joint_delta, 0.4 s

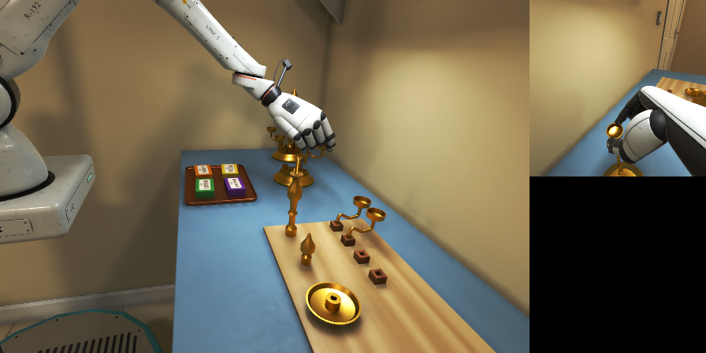R joints -16 34 96 -89 44 152, 820 83 143, 61 18 -77, 29 -96 0, 16, tips 21 42 176, 21 94 177, 9 64 89, -14 60 80, -31 60 72. Torso joints 505. Base. Camera 393 -678 392, 29 87 -39, 95 -29 5

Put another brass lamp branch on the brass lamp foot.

R498507503488497521485t502520494i503481495m500500500r500500500l501499500 B500500500
